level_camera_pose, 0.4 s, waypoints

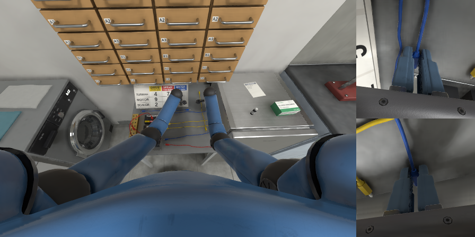R 262 771 521, 30 95 7, -2 -6 100, 12. L -70 773 505, -27 96 5, 4 6 -100, 12. Base. Camera 793, 0 86 50, 100 0 0
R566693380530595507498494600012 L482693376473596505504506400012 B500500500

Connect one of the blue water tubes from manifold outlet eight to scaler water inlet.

R549679366491599510500490599000 L476666361515598516521512403000
